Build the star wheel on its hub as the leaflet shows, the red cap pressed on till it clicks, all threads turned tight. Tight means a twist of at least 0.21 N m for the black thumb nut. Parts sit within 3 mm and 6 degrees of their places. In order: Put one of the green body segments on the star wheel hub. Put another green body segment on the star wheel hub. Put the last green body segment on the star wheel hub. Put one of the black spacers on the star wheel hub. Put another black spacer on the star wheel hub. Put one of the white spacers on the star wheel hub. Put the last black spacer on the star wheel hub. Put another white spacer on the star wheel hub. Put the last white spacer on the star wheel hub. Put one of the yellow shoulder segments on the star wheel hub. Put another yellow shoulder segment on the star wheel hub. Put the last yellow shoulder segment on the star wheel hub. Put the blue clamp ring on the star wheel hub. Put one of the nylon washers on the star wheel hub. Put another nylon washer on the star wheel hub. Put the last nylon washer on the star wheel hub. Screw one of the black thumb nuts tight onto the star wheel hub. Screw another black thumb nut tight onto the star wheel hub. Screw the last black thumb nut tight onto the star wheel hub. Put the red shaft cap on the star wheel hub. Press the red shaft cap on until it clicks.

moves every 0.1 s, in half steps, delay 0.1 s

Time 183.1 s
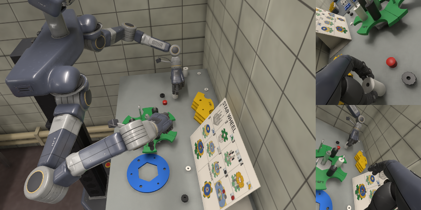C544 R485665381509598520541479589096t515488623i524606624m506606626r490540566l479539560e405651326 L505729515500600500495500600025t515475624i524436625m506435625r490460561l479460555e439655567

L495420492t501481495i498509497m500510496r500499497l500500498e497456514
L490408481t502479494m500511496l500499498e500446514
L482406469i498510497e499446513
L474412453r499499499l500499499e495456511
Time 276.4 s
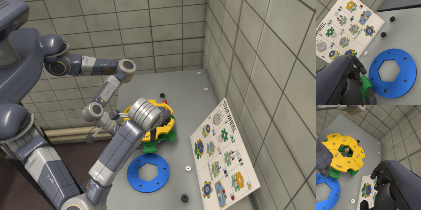C544 R484660378503600501513498599033t516514609i515580610m506544574r490540566l478539560e437652307 L449713398508599506404506528033t515486609i515420610m506456574r490460566l479461560e444664477

R498588501501466497500 L498576479502478503500e484538458
R497590502499464496500 L499566491502480503500
R497588502499464496500 L499550498501488502500
R497588502501464497500e497526517 L498532501500494500500
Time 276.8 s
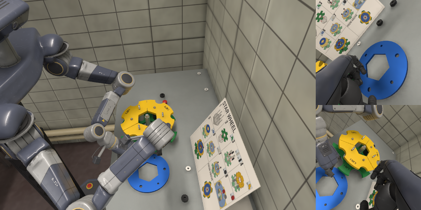C544 R484680378505600503485498599033t516514609i515580610m506544574r490540566l478539560e434663310 L449730393503599510401502512033t515486609i515420610m506456574r490460566l479461560e441673466

R497588502501464497500e499522517 L497516502
R497588502501466497500e502522521
R498588501501466497500e505520523
R498588501501464497500e509516525
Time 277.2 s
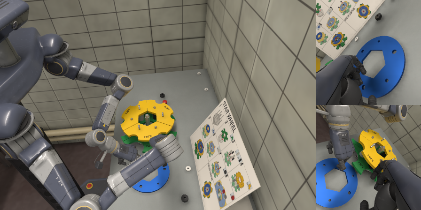C544 R484700378505600505460498591033t516514609i515580610m506544574r490540566l478539560e433669313 L449735392503599511400502509033t515486609i515420610m506456574r490460566l479461560e439675466

R498588501501464497500e511514528
R498586501501464497500e514510532
R497582502501464497500e515508533
R498574501502466496500e518506534
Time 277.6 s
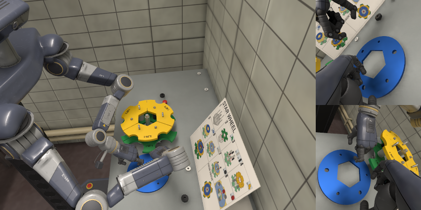C544 R484720378505600507436498577033t516514609i515580610m506544574r490540566l478539560e435672319 L449735392503599510400502510033t515486609i515420610m506456574r490460566l479461560e439675466

R498560501501476497500e514504529
R498542501499488498500
R497522499499494498500
hold
